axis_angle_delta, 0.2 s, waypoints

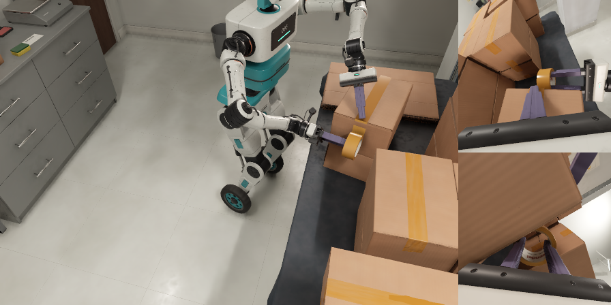R 590 -237 193, 100 6 0, 4 -63 78, 49. L 588 -173 298, 47 -51 -72, -88 -31 -35, 0. Base. Camera 861 -1326 1248, -44 54 -71, 81 58 -6

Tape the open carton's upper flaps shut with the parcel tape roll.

right position: 0.1 0.3 0.3; rotation: 0.95 -0.01 0.32 1.6; gripper: 8.0
left position: -0.1 0.0 -1.1; rotation: 0.87 0.48 0.14 1.3; gripper: 0.0
base: 0.0 0.0 0.0
